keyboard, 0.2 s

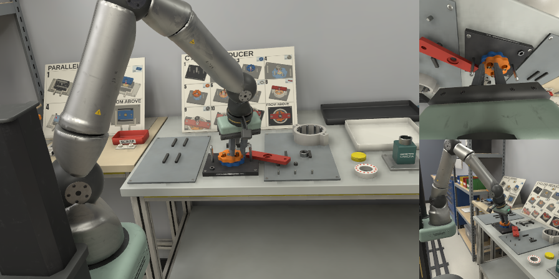R 36 466 1013, -8 93 36, -98 -1 -21, 20. Base. Camera 518, -4 39 92, 100 10 0

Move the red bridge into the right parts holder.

> d4 r31 w1 k2 q2 l1 z8
